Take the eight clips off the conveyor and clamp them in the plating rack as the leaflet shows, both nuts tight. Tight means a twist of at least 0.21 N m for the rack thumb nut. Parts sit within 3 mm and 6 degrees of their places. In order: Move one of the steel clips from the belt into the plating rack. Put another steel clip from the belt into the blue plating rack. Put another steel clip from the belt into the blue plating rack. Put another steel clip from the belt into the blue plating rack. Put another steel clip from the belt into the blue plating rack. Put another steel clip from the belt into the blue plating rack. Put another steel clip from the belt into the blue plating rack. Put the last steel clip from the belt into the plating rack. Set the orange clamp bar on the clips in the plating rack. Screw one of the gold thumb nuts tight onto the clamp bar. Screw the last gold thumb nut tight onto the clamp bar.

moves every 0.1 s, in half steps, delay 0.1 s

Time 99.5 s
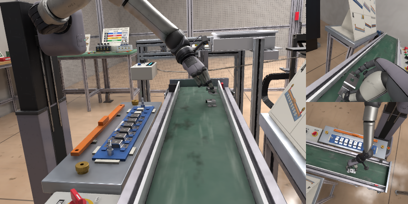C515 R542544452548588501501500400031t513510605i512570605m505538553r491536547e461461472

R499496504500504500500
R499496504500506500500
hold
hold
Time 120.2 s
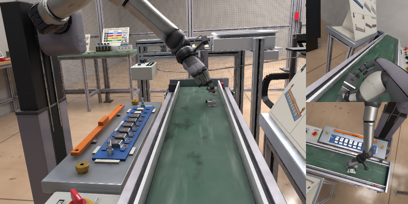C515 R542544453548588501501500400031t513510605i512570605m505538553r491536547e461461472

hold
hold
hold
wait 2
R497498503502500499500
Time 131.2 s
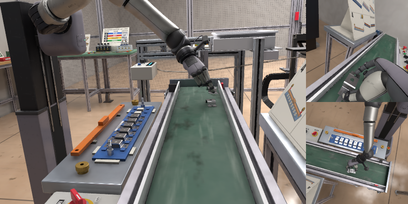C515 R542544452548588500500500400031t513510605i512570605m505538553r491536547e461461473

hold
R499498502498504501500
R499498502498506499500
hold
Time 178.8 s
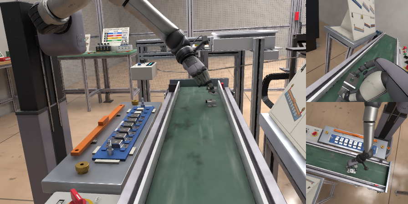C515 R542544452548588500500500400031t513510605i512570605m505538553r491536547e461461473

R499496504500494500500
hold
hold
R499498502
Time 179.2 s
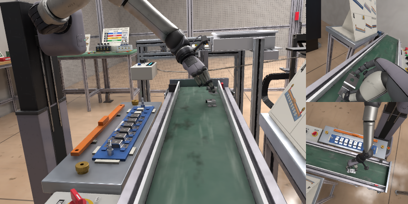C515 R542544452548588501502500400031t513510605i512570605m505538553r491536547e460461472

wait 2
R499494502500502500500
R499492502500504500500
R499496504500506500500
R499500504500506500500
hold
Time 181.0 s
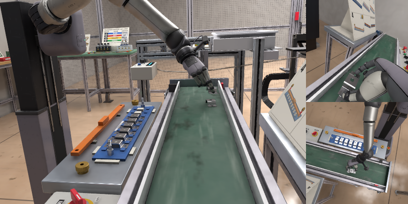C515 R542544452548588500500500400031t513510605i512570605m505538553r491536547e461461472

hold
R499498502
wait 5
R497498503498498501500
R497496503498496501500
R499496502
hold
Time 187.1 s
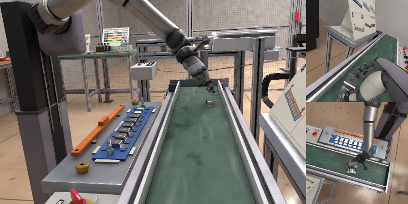C515 R542544452548588500500500400031t513510605i512570605m505538553r491536547e461461472

hold
R499498502498502499500
hold
R501496502
hold
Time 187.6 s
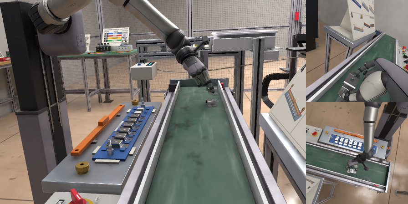C515 R542544452548588499499499400031t513510605i512570605m505538553r491536547e461461473

hold
hold
R497498505500496500500
hold
R497498503500496500500
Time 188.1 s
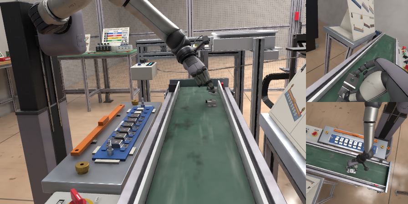C515 R542544452548588499499499400031t513510605i512570605m505538553r491536547e461461473

hold
hold
hold
R499496504500496500500
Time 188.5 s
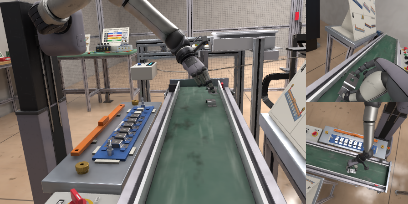C515 R542544452548588500501500400031t513510605i512570605m505538553r491536547e461461472

R499496504500494500500
R499496502500494500500
hold
R499498502
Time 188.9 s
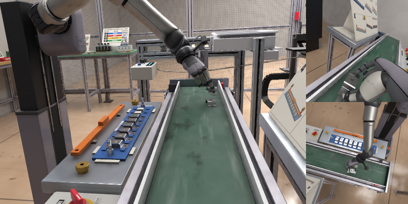C515 R542544453548588502504500400031t513510605i512570605m505538553r491536547e460461472

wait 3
R499496502500502500500
R499496502500504500500
hold
R499498502
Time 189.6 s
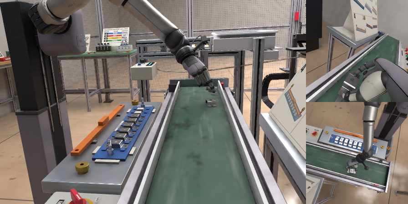C515 R542544453548588501503500400031t513510605i512570605m505538553r491536547e460461472

hold
hold
R499498502500498500500
hold
R497498503500498500500
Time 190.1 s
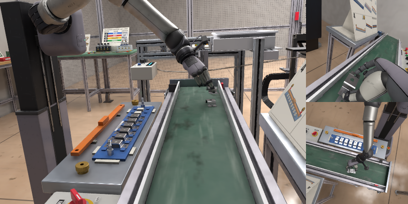C515 R542544453548588501503500400031t513510605i512570605m505538553r491536547e460461472

hold
hold
hold
R499494502499502498500
R499492502499504498500
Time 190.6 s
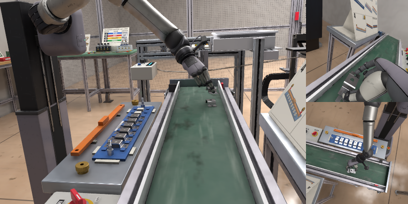C515 R542544453548588502503500400031t513510605i512570605m505538553r491536547e460461472

R499494502500506500500
R501500502
hold
R499500502
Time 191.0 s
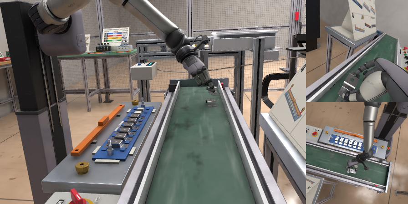C515 R542544452548588500501500400031t513510605i512570605m505538553r491536547e461461472

hold
hold
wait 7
R499498502498502499500
R499498502498504499500
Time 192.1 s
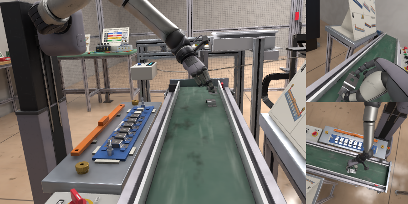C515 R542544452548588500500500400031t513510605i512570605m505538553r491536547e461461472

hold
hold
hold
R498498501500498500500
R499498502502496499500
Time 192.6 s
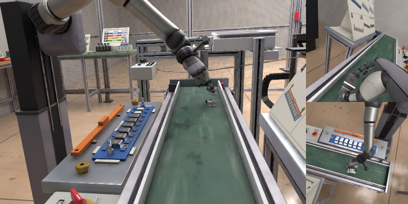C515 R542544452548588499499499400031t513510605i512570605m505538553r491536547e461461473

hold
R497496503500498500500
hold
hold
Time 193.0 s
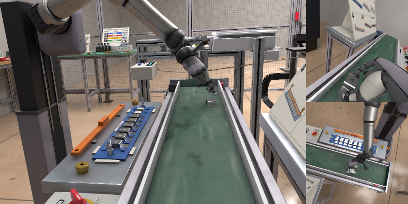C515 R542544452548588500501500400031t513510605i512570605m505538553r491536547e461461472

R499498502
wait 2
R499498502500502500500
hold
R499496502500502500500
hold
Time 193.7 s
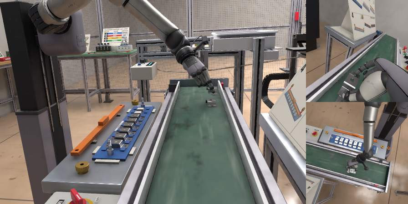C515 R542544452548588500500500400031t513510605i512570605m505538553r491536547e461461473

hold
R499498502
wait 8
R499496502501502502500
hold
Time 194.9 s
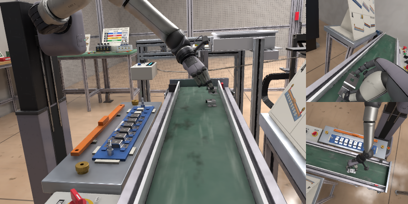C515 R542544452548588500499500400031t513510605i512570605m505538553r491536547e461461473

hold
hold
R499498502498498499500
hold
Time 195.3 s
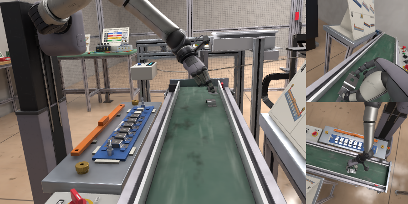C515 R542544452547588500499500400031t513510605i512570605m505538553r491536547e461462473

R499498502499498498500
hold
hold
hold
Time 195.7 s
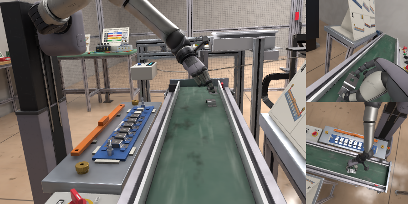C515 R542544452548588500500500400031t513510605i512570605m505538553r491536547e461461473

hold
R499496502
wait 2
R499498502500496500500
R497498503500494500500
hold
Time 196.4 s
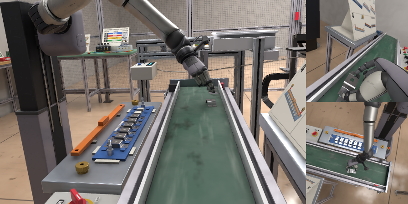C515 R542544452548588500501500400031t513510605i512570605m505538553r491536547e461461472

hold
R499496504
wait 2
R501498502498502501500
R501498502498504501500
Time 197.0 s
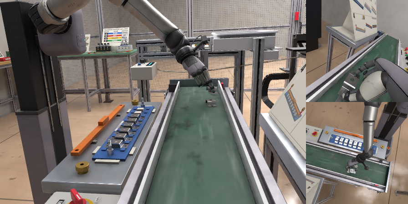C515 R542544453548588501502500400031t513510605i512570605m505538553r491536547e460461472

R499498502500504500500
hold
R499496502500502500500
hold
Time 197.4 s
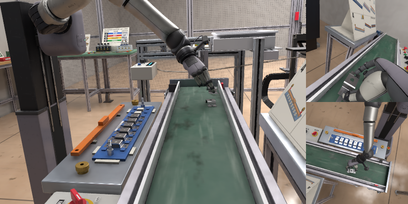C515 R542544453548588500500500400031t513510605i512570605m505538553r491536547e461461473

R499498502
hold
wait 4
R497498503500502500500
hold
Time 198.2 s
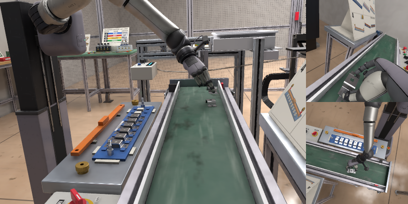C515 R542544452548588500500500400031t513510605i512570605m505538553r491536547e461461473

R497498503
hold
hold
R498496501499500498500
hold
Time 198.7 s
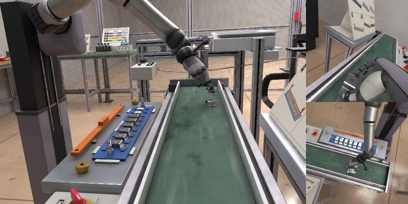C515 R542544452548588499499500400031t513510605i512570605m505538553r491536547e461461473

hold
R499498502500498500500
hold
hold
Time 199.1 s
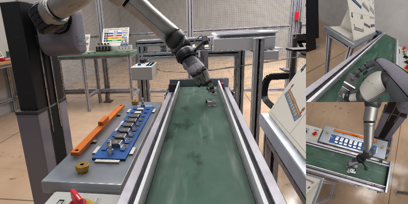C515 R542544452548588500499500400031t513510605i512570605m505538553r491536547e461461473

hold
hold
R499496502500498500500
hold
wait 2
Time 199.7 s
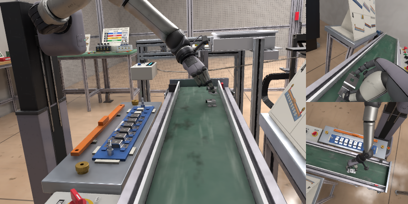C515 R542544452548588500501500400031t513510605i512570605m505538553r491536547e461461472

R499498504
hold
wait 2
R499496502500498500500
R499496502500496500500
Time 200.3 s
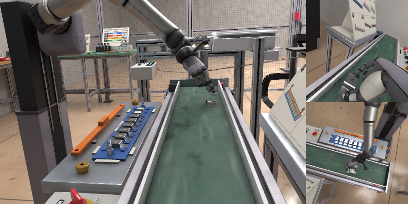C515 R542544453548588500501500400031t513510605i512570605m505538553r491536547e461461472

hold
hold
R499498502
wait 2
R499498502500504500500
R499498502500506500500
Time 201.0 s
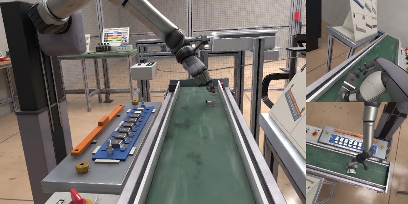C515 R542544452548588501502500400031t513510605i512570605m505538553r491536547e460461472

hold
hold
hold
R497498503498500499500
